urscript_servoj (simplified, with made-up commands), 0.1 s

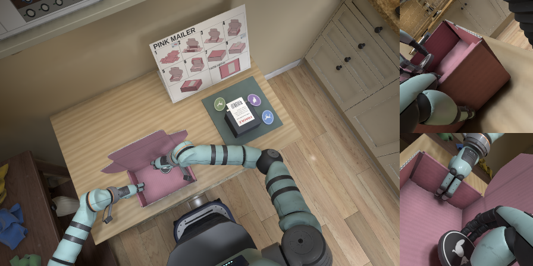R joints 50 28 -54 94 77 -71 17, 448 14 946, -1 0 -100, 41 91 0, 47, tips 13 8 105, 18 68 105, 3 69 105. L joints 42 55 -60 92 -93 58 99, 417 171 886, 0 -8 -100, -1 100 -8, 5, tips 12 -46 102, 17 -63 105, 4 -64 104. Torso joints 350. Base. Camera 262 -54 1940, 24 -12 -96, -45 -89 0
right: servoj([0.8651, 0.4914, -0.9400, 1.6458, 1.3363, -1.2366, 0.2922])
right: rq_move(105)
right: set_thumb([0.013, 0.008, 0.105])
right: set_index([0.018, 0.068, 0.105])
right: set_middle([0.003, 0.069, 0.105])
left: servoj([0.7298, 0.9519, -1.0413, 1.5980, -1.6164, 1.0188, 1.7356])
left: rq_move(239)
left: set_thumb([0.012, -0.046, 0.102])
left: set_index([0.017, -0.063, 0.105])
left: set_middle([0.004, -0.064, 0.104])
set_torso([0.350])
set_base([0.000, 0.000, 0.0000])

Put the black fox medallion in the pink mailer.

right: servoj([0.8388, 0.4645, -0.9522, 1.5942, 1.2966, -1.1888, 0.2437])
right: rq_move(151)
right: set_thumb([0.014, 0.026, 0.102])
right: set_index([0.017, 0.056, 0.103])
right: set_middle([0.003, 0.064, 0.104])
left: servoj([0.7261, 0.9471, -1.0445, 1.5891, -1.6179, 1.0158, 1.7292])
left: rq_move(255)
left: set_thumb([0.014, -0.056, 0.098])
left: set_index([0.018, -0.059, 0.104])
left: set_middle([0.004, -0.063, 0.105])
